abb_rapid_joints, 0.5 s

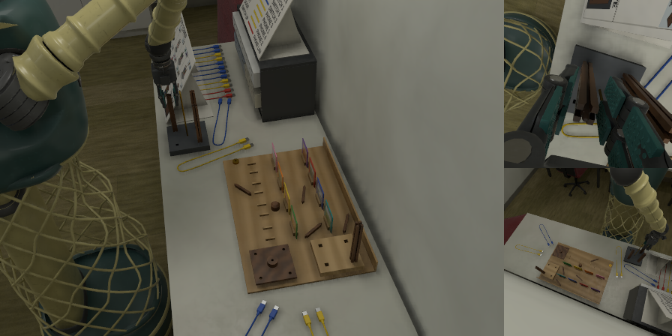R joints 118 -12 48 116 -79 -37 27, 456 197 991, 1 0 -100, 100 -9 1, 33. Torso joints 838. Base. Camera 367 -1327 2068, 17 70 -70, 96 -29 -5
MoveAbsJ [118.3,-11.7,47.5,116.2,-78.7,-36.7,26.6], vmax, fine, tool0;
g_MoveTo 32.7;
Set_torso [838.0];
Set_base [0.0,0.0,0.0];

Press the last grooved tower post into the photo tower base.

MoveAbsJ [120.0,-10.2,49.4,117.2,-76.6,-38.3,25.0], vmax, fine, tool0;
g_MoveTo 32.2;
Set_torso [836.7];
Set_base [0.1,0.0,0.0];
